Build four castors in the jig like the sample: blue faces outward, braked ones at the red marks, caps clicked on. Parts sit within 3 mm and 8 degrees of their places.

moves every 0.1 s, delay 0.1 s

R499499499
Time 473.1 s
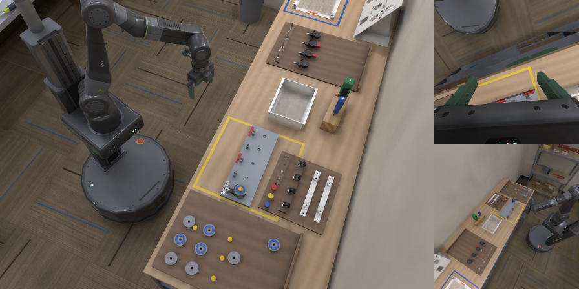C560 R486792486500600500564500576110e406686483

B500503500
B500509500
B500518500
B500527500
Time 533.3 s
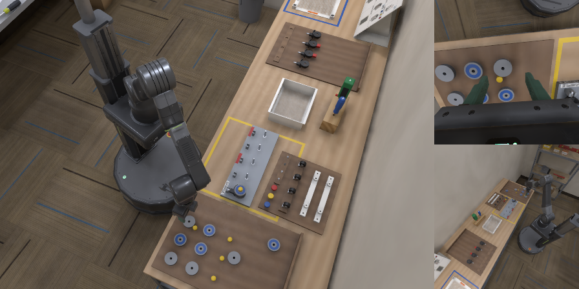C560 R472829361500600500541500591067e454706425

hold
hold
hold
hold
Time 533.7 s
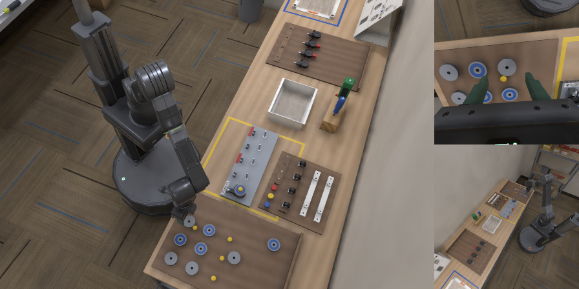C560 R472829361500600500541500591067e454706425

hold
hold
R500504501
R501510501
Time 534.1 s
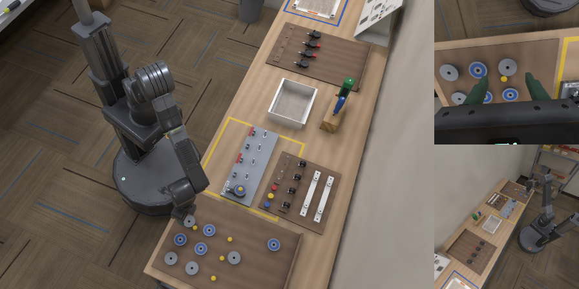C560 R472829360500600500541500591067e455706425

R502517500
R502521500500499500500
R502525500
R501527500
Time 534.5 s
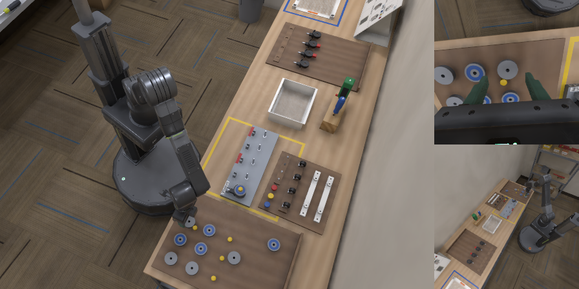C560 R473837360500600500540500592067e457711420

R501526501
R500524502
R500518502
R500511500
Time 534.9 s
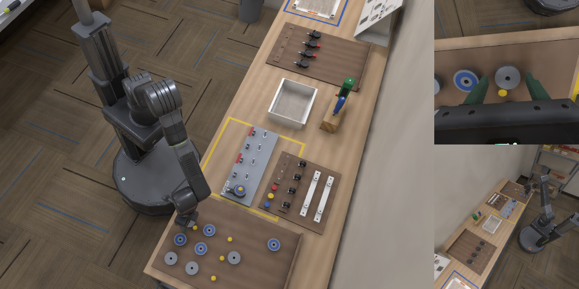C560 R473849360500600500540500592067e460717415

hold
R500500501
R500500501500500500469
hold
hold
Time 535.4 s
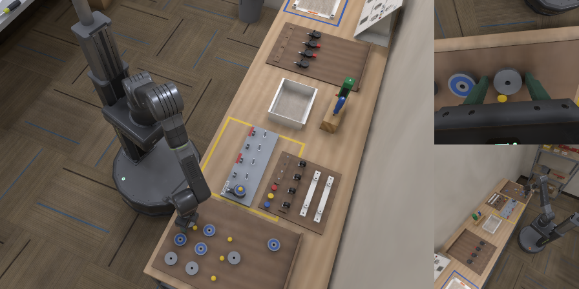C560 R473850360500600500540500592067e461718415

hold
hold
hold
hold
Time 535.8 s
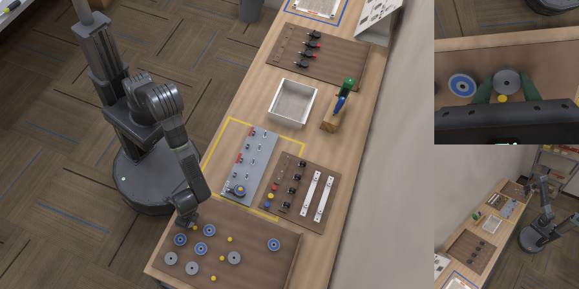C560 R473850360500600500540500592049e461718415

hold
R501493501
R502484502
R505469505
R510460511
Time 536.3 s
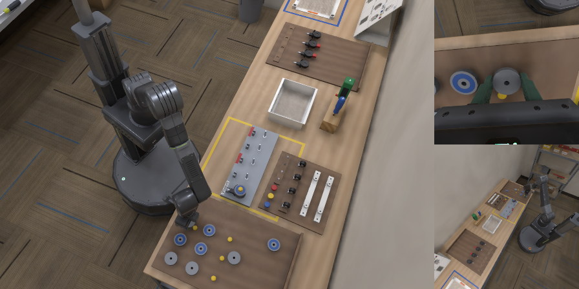C560 R474846360500600500540500592049e459714418

R519463522
R527474533
R532485541
R532491545
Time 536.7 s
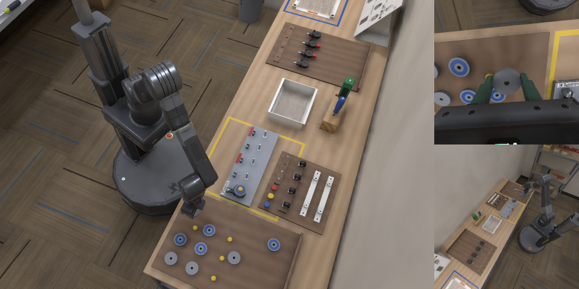C560 R484832371500600500540500592049e462705432

R533495545
R534496544
R533498544
R532498545
